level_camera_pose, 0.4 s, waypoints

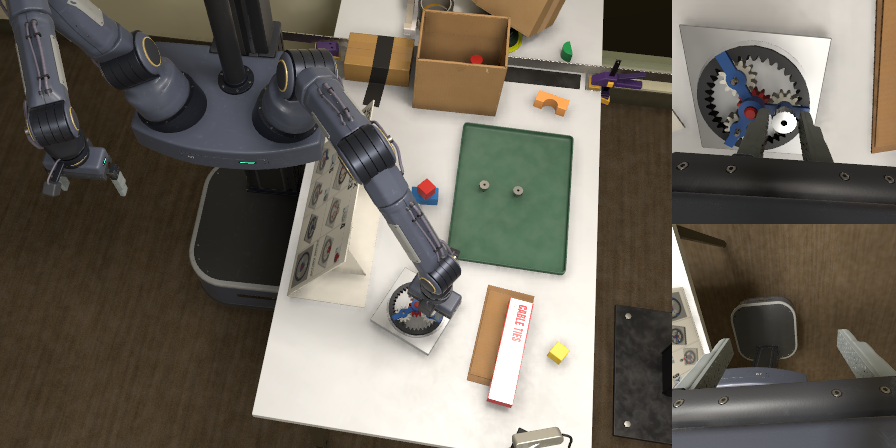R -537 1353 766, 0 100 0, -99 0 13, 110. L 154 1725 630, -1 100 0, 83 1 -56, 31. Base. Camera 1792, -3 90 44, 100 4 0
R366838441500600500401500513110 L538931408499600500583501444031 B500500500

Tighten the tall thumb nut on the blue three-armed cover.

L539931408500600500598500481000
